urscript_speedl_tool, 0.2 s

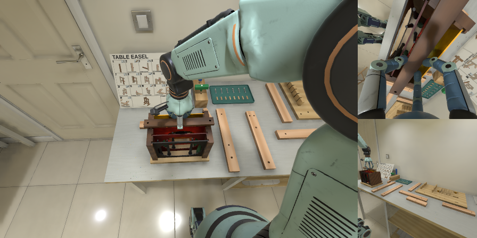R 2 499 324, 1 100 1, -4 -1 100, 33, tips 0 -31 147, 17 11 146, -19 12 145. Base. Camera 742, 0 84 55, 100 0 0

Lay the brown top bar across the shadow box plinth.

speedl(in_tool([0.000, -0.001, 0.009, 0.00, 0.00, 0.00]), a=5)
rq_move(223)
set_thumb([0.000, 0.000, 0.000])
set_index([0.000, 0.000, 0.000])
set_middle([0.000, 0.000, 0.000])
set_base([0.000, 0.000, 0.00])
